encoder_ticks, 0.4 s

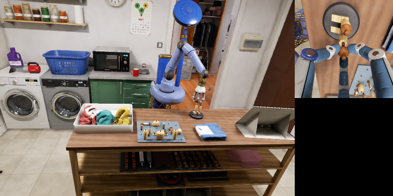R joints -29 15 5 118 -4 46 63, 387 202 162, 2 -2 -100, 89 -45 3, 17, tips 0 -17 146, 14 8 146, -15 8 146. Torso joints 593. Base. Camera 1718 -512 860, -88 17 -44, 15 99 7
1720,2220,2100,3395,1999,2574,2767,17,0,-17,146,14,8,146,-15,8,146,593,0,0,2048

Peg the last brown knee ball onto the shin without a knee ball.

1718,2229,2099,3399,1997,2560,2770,3,0,-10,143,6,3,142,-6,3,142,593,0,0,2048
